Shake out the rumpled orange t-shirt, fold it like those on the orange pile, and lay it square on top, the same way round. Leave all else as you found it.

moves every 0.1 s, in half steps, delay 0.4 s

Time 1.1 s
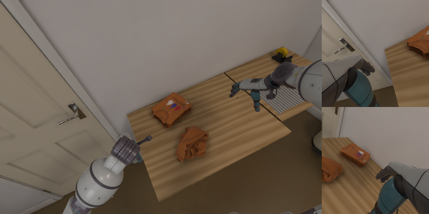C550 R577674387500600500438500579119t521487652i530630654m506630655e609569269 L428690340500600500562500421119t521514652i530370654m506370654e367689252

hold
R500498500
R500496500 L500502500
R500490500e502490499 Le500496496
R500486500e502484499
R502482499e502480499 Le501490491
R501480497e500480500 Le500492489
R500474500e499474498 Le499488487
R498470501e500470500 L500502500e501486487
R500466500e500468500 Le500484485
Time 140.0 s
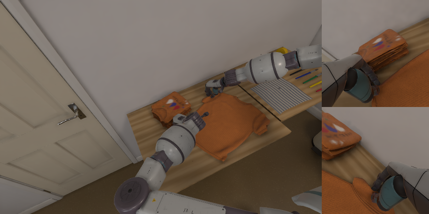C550 R552729452500600500438500579000t522552650i531570653m506568652e660618390 L493729389497600503568504427000t523446650i532431654m506434652e453646273

Rt505529487i501477491 Lm501508497
Ri501477490 Lt503472486
L500500500
Rt506530486i503476490m501491496 Lm500508496
Lt503471486
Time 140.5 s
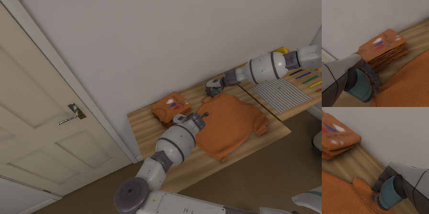C550 R552729452500600500438500579000t521552651i528570654m506567652e660618390 L493729389497600503568504427000t523446651i535433654m506434652e453646273

hold
Rt504530486i491482492m501491496 Lm501508496
R500502500i490485493 Li493521490m501509496
hold
Ri496479490m501489495
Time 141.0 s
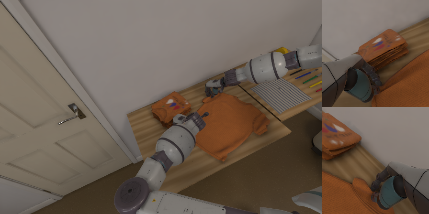C550 R552729452500600500438500579000t522554651i538565653m506567653e660618390 L493729389497600503568504427000t523446651i536433654m506435653e453646273

hold
hold
Rt512530486i504477490m502485493
hold
hold
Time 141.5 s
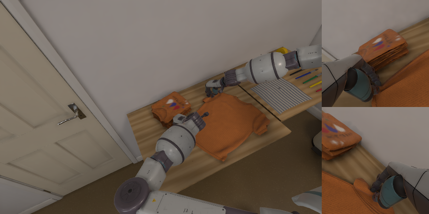C550 R552729452500600500438500578000t517555651i530567654m505570654e660618390 L493729389497600503568504427000t522445651i534432654m506435653e453646273

Rt510530486m501484493
hold
hold
hold
hold
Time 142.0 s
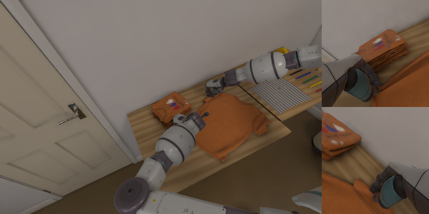C550 R552729452500600500438500579000t516555651i533563653m506572655e660618390 L493729389497600503568504427000t522445651i534432654m506435653e453646273

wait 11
R502496499 L500496500
R504488499503500501500e509486501 L501490497
R505478496503498503500 L502484495503500501500
R508472493504498505500 L502482495503500503500
R509468490504498505500 L504480494504500505500
R511468489506496504500 L506480493504500505500
R511472489506496504500 L507482491504500505500
R511476489506498504500 L505484491504500505500
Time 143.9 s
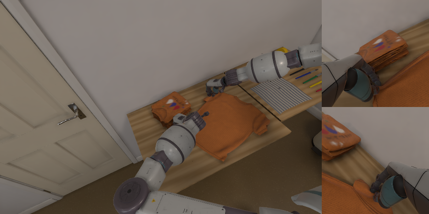C550 R553727452499600501438498578000t516555651i534563653m505571655e661615390 L494727389497600504568504427000t522445651i534433654m506435653e452646273

R510476487504498505500e532490498 L508486488504500505500e497492497
R513476484505496507500e538492498 L510486487504500505500
R518476480507496506500e543496496 L512484487506500504500
R523476478507498506500e553504494 L513486484507500506500
R524476475507498508500e557508492 L515486483507500508500
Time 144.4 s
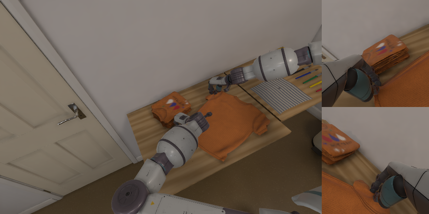C550 R555719449495600507436491576000t516555651i534563653m505571655e671613390 L495722387493599508568510427000t522445651i534433654m506435653e451645271

R527488470507498508500e561518491 L518492480506500509500
R524490473509498507500e556522488 L518492480507500508500
R524494475509498507500e553524487 L515496479507500506500
R524498473507498508500 L515500479507500508500
R527506470507498508500 L516504481507500508500
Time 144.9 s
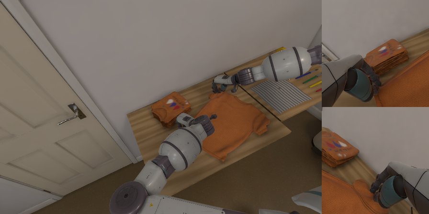C550 R560712444489599513435483574000t516555651i534563653m505571656e683612389 L498718384488598513567518428000t522445651i534433654m506435653e451644269

R526508472508498510500 L519506482507500508500
R527512472510498509500 L520506479510500509500
R527516472510498509500 L522508478510500509500
R527516472508498510500e547540477 L519508482508498510500
R526518474507498508500 L517508484507500508500
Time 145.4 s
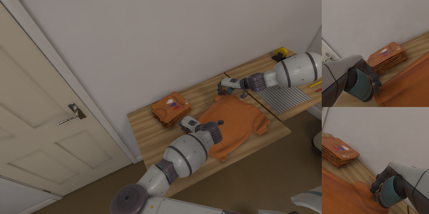C550 R566710437482596521435472571000t516555651i534563653m505571656e697620385 L502717378481596520566527430000t522445651i534433654m506435653e451646268

R523518478507500508500 L515508483507500508500
R520524479507500506500 L515512483507500508500
R518524480507500506500 L514512486507500508500
R517526483507500506500 L514514486507500506500e507512506
R517528484507500506500 L511518485507500506500e507512506
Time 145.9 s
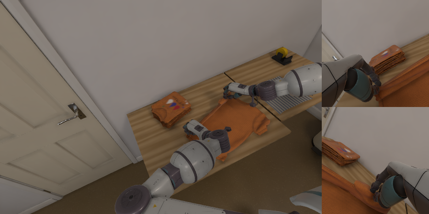C550 R573713430474592528437462567000t516555651i534563653m505571656e710631380 L507718374474593528563538433000t522445651i534433654m506435653e452650268

R514526486507500506500 L510518487507500506500
R514526486505500507500 L508518488504500505500
R512520491504500505500 L505514491503500503500
R509516494503500503500 L504510494503500503500
R503508497 L502506495
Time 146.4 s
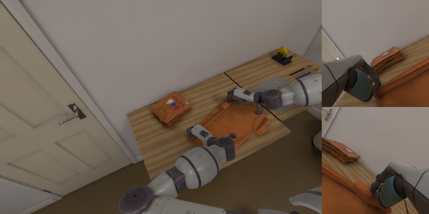C550 R578719426469589534439454565000t516555651i534563653m505572656e717641374 L510721370469589534561546435000t522445651i534433654m506435653e454654268

hold
R500500500
hold
hold
hold
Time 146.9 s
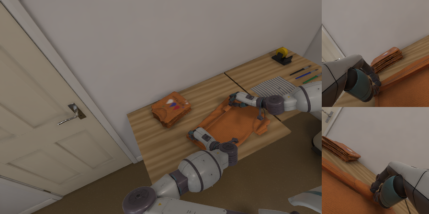C550 R580724423466587537441450563000t516555651i534563653m505572656e721648370 L512725368466587537559550437000t522445651i534433654m506435653e455657268

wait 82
L503500497
L506500493
R500502500 L507502491
L507502491
R498504501 L508502488
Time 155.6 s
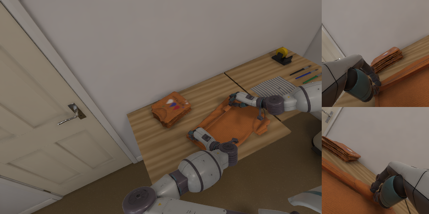C550 R580724423466587537441450563000t516555651i534563653m505572656e721648370 L512724368466587537559550437000t522446651i534433654m506435653e455657268

L510500487
R499502498 L507502491
R501500497 L505502496
Rt508518492i496489494m501490495 Lt502482492i496514494m500503498
Rt506496499i497504499m501502497 L502500499t500503499i497499498m500492500
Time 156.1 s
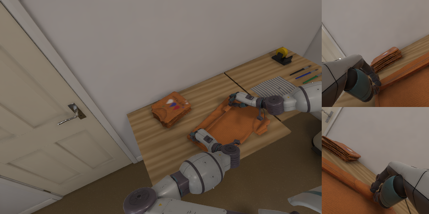C550 R580725424466587537441450563000t516555651i534563653m505572656e720649370 L514725365466587537559550437000t522446651i534433654m506435653e456658268

Rt505481502i497517501m501509498 Lt500518502i496487500m500484501
Rt506477503i498518501m501510499 Lt500521503i497485501m500484502
Rt505478503i497517502m500509501 Lt501521503i498486502
Rt501491501i499506501m500504501 Lt500509501i499495501m500496501
Rt500499500 Lt500501500
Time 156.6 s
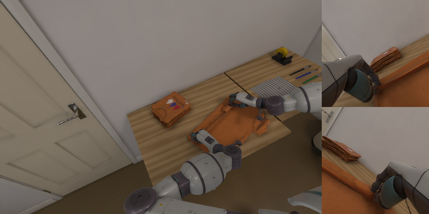C550 R580725423466587537441450563000t516554650i532566653m505573654e720649370 L515725365466587537559550437000t520447651i532431653m506431653e456659268

Ri501498500 Li500501500m500501500
Rm500499500
Ri500499500
hold
hold
hold
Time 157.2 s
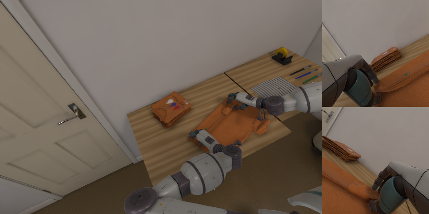C550 R580725423466587537441450563028t522533653i530582655m506582654e720649370 L515725365466587537559550437028t521466653i529418655m506418655e456659268

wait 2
R503498497t500499500i500502500m500502500 L503498497t500502500i500499500m500498500
R504496494499500498500 L506498493499500498500
R509496490497500497500e506482504 L509496490497500497500
R510494487e508480503 L510494487497500497500e497494503
R514492486497500497500e511480500 L511494485497500497500
R516490485496500495500 L511492485497500497500
R515490483496500495500 L511490485494498496500
R511490478494500496500t500498500i500501500m500502500 L511490485494500496500i500499500m500499500
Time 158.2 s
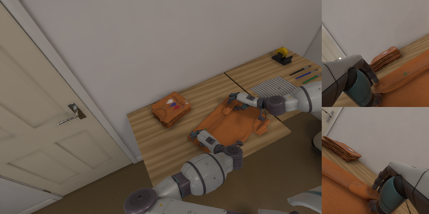C550 R581724422467587535440452564031t522533653i530584655m506583654e721647370 L516724363467588536560548436031t521468653i529417655m506416655e456659268

R511488480493500494500t500494500i500505500m500505500 L513488484493500494500t500503500i500496500m500497500
R514484481493500492500t500494500i500506500m500506500 L513482484493502494500
R518476480490502491500 L515474483491502493500
R519470477488504492500 L515470483490504491500
R519464477487506490500e506446509 L515466483487504490500
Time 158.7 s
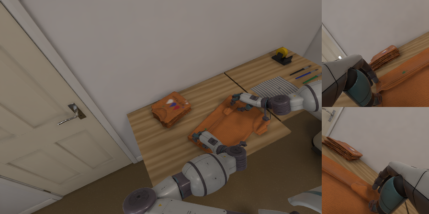C550 R585722417470590532439456566032t521532653i530584655m506584654e724643370 L519722359470590532561544434031t521468653i529416655m506416655e455658268

R518462475487506488500e502442510 L513464484487506488500
R517462478487504488500e503444507 L514462486487506488500
R519464482487504488500e502450506 L514462486487506490500
R519468484489506489500e500456504 L513466488488504492500
R516470485490506491500 L510470492490504491500
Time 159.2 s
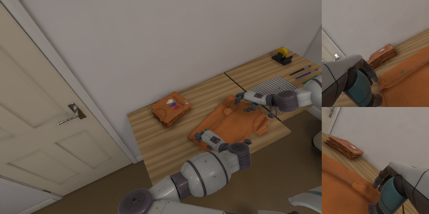C550 R590714411478594525438467571043t521527653i530590655m506590655e727633371 L524715354478594524562533429037t521471653i529413655m506413655e453654266

R513478488491504493500 L507478497493504492500
R510486492493502494500 L506486498493502494500
R506492493
hold
hold
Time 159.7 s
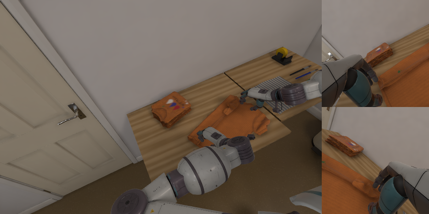C550 R595706406487598516439480577043t521527653i530590655m506590655e728621372 L527706351488598516561520423037t521471653i529413655m506413655e451648264

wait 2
R504502494497500499500t500499500m500501500 L504502499497500499500t500497500i500503500m500502500
R508504488497500497500 L509506494495498498500t500496499m500501499
R513506480496498495500 L513508490493498494500t501489498i500507499m500503499e502498510
R517508474493498494500 L516510487492498490500t500498500i500503500m500503500
R522506468491498495500 L522508485489496489500t500496499i500504499m500502500
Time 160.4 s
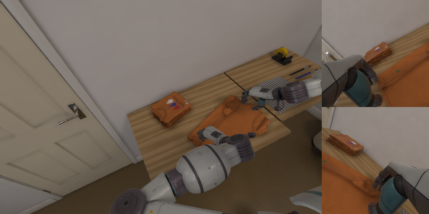C550 R596705405489598514439482577043t521527653i530590655m506590655e728618372 L528705350490599513561517423037t521471653i529413655m506413655e450646264

R524508464491498493500e514486492 L526512483487496490500t500504501i500499500m500500501
R529508465490498491500e516484491 L527514483487496490500t500502501m500501500
R533508463490498491500e517486489 L525516481485496489500
R533510463490498491500e517488489 L527518481485496489500m500501500
R531512464490498491500e515490490 L527520481487496488500
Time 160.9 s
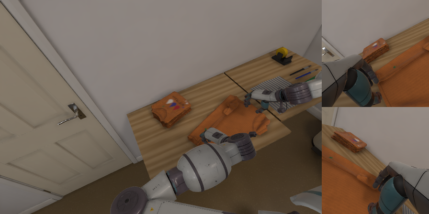C550 R600706398493599509438489577044t521526653i530590655m506591655e730617370 L532707347495600507564508423026t521464653i529419655m506417654e451647266

R526514464491498493500e513494490 L525520481487496488500
R525516466491498493500 L521518483487496490500
R524520469491498493500 L522520485488496492500
R519518473493498494500 L523518487491496493500
R513516480496498495500 L520518490493496494500
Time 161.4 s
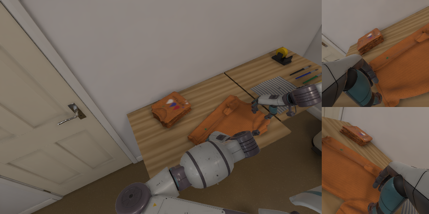C550 R609709389500600501436500577044t521526653i530590655m506591655e735614368 L539712342505600495566492426028t521466654i529418654m506418655e453650270

R509516486 L514518492496498495500
R505518491 L509520494499498498500
R504520494 L507520495
R503524497501500502500 L505518496503498503500
R504526499501500504500e503514497 L505518496506500504500
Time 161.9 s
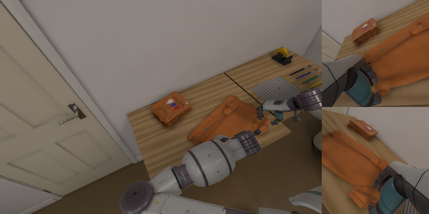C550 R615713381505600495434508575044t521526653i530590655m506591655e737615366 L546717338513598486568481429028t521466654i529418654m506418655e455654272

R504528499503500503500e501518497 L504522494507500506500
R504530499503500503500e505520496 L504522494507498508500
R505530496504500505500e506522493 L504522494507498508500
R505526496504500505500 L505520496507500508500
R505524496504500505500 L505518496507500506500e507512508
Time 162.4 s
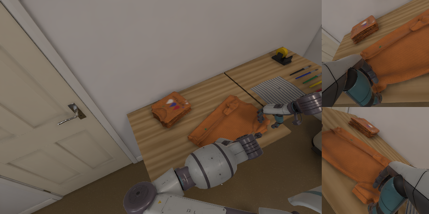C550 R616719379505600495434507575044t521526653i530590655m506591655e738618365 L547722337513598488569482430028t521466654i529418654m506418655e456658272

R502518499505500502500 L503514497507500506500e507508508
R502516499503500503500 L501512497504500505500
R500510500 L501508497501500504500
R500506500 L502504499
L502504499
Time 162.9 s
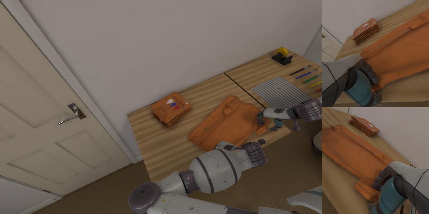C550 R617726379501600498434502575044t521526653i530590655m506591655e739624364 L548727335507600494571491430028t521466654i529418654m506418655e459662273

L500504500500500500500
Li501499501
Lm500499500
L500502500
L498496501497500497500
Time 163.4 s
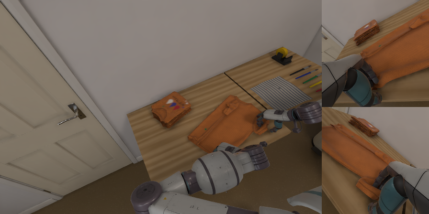C550 R617729379500600500434500575044t521526653i530590655m506591654e740626363 L548729335503600496571495430028t521466654i529418654m506418654e460664274

L498488501496500495500
R500500500 L497484503495500493500
L496486506496500495500
L493492509
L493498509
L493502509501500504500
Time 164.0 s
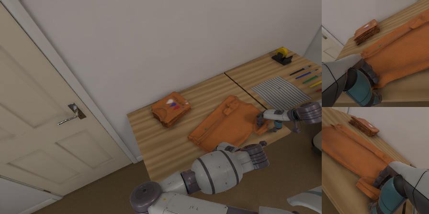C550 R617729379500600500434500575044t521526653i530590655m506591654e740626363 L548727335505600495571493430029t521466654i530417655m506417654e459663274

L492504507504500505500
L496508506506500504500
L499512503506500504500
L502514499504500505500
L501512497504500505500i499501499
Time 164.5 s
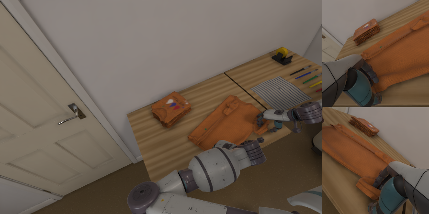C550 R617729378500600500434500575044t521526653i530590655m506591654e740626363 L547726337506600494571491430029t521466654i530417655m506417654e458661274

L501508497503500503500
hold
hold
hold
R499502503i500499500 L498502501t500498499i500499500
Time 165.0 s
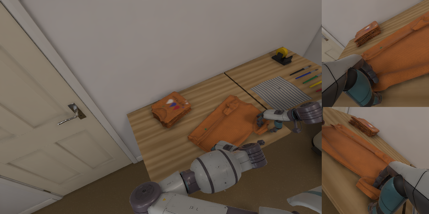C550 R617729378500600500434500575044t521526653i530590655m506591654e740626363 L546728338502600498571497430029t521466654i530417655m506417654e459663274

R497502503t500506499i500495499m500498499 L496502501t500494499i500502500m500502500
R497502503t500501500i500498500m500499500 L497502503t500498500i500500501m500501500
R497502503t500504500i500496500m500496500 Lt500497500i500503500m500504500
Rt500502501i500496501m500496501 L499502503t500501500i500499500m500501500
R499502503t500504500i500495500m500496500 Lt501488497i500507498m500504499
R499502503t500503500i500494500m500495500 L498504501t502475492i500515495m500508497
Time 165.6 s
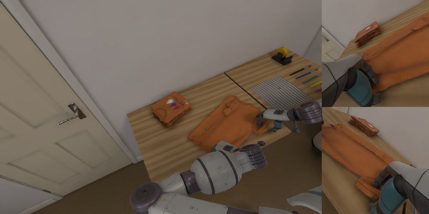C550 R616729379500600500434500575043t521526653i530589655m506590654e740626363 L546729338501600499571498429026t521465653i529418654m506417654e459664273

R499504503t500504500i500494499m500495500 Lt504466486i500522492m500511495
R497504503i500494500 L498502501m500510496
R497504503t500505500i500495500m500496500 Lt503479491i500515495
Ri500495500m500495500 L497500503t503479491e500494504
R500502500t500505500i500495500 Lt503478490i499517494m500504499e500492504
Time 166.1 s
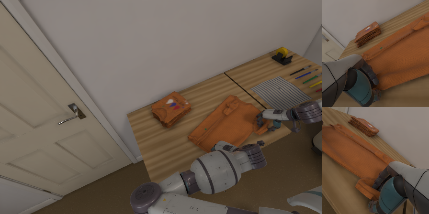C550 R616729379500600500434500575032t521531653i530582655m506585654e739626363 L546729338501600499571498429008t522453651i529426652m506423653e459664273

R498502501t500507500i500495500m500496500 L500500504t503477489i499518493m501505499
Rt500504500i500494500m500496500 L499500503m501506499
R499504503t500504500i500494500m500496500 L499502503i499519493
R499504503t500504500i500494499m500496500 L499500503t504476489m500506498
Ri500493499m500496500 L499500503
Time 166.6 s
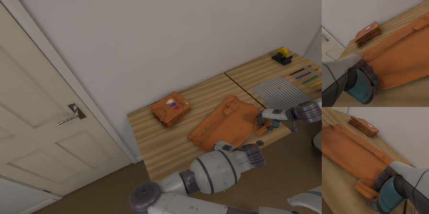C550 R615729380500600500434500575019t522537653i530575655m506577654e739626364 L545729339501600499571498430000t522446649i530429652m506431650e459663274

Rt499504500m500496500 Lt504475489i498519492m500506498
Rt499504500i500495500m500496500 Lm500507498
Rt500505500i500495499m500496500 Lt504474488i499520491
Rt500506499i500499499m500495500 Li500521491
Rt500503499m500495500 Lm501507497
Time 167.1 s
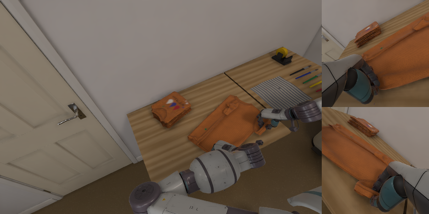C550 R615729381500600500434500575005t522544653i530567655m506571654e738626364 L545729339501600499571498429000t522446649i531431653m506432651e459662274

Rm500495500 L500502500t505474487
Ri500499500m500494500 Li498520491
Rt501516495i500491497m500496498 Lm501508496
Rt503529489i499482492m501493495
R501504497500500500500t505540482i499475488m501490493
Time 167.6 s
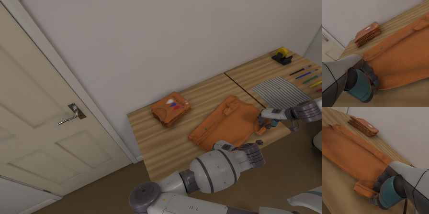C550 R615729381500600500434500575000t521545654i530566655m506566655e738626364 L545729339501600499571498429000t521445650i531432653m506433652e459662274

hold
R500502500
Ri500475488
hold
R501498502499500498500 L500500500
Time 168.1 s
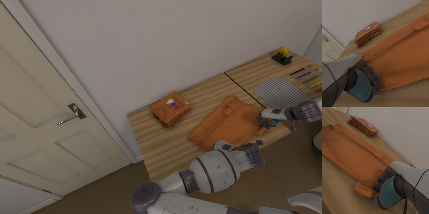C550 R615729381500600500434500575000t522547653i529565655m506563654e738626364 L545729339501600499571498429000t521445650i530432653m506433652e459662274

R499492503 L499496503497500499500
R496484506497500497500 L497492503496500495500
R492476507494498496500 L497488503495500493500
R491472510494498496500 L495486504493500494500
R492470512493498494500e484466515 L494484507493500494500
R492470512493498494500e483464516 L494484507493500494500
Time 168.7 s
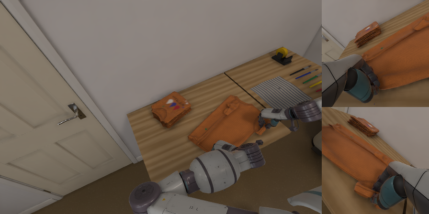C550 R615728381500600500434500575000t522548653i529566655m505563654e738625365 L545729339502600498571497429000t521445650i530432653m506433652e459662274

R490470513493500494500e483464516 L497482508493500492500
R488472513493500494500 L494484507493500492500
R484474515493498492500 L494486507493500494500
R480478519493498492500 L492486507493500494500
R477478524493498492500 L491488510493500492500
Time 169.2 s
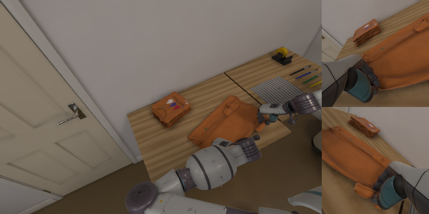C550 R613721383505600495433507574000t521548653i530566655m505563654e734618368 L544725340507599493570490430000t521445650i530432653m506433652e457659273

R475478529493498492500 L487488512493500492500
R473478530491498493500 L486488512493500494500
R471482531491500493500e456470524 L486490512493500494500
R473486530493500492500 L488494513493500492500
R471492531493500492500 L488496513493500492500
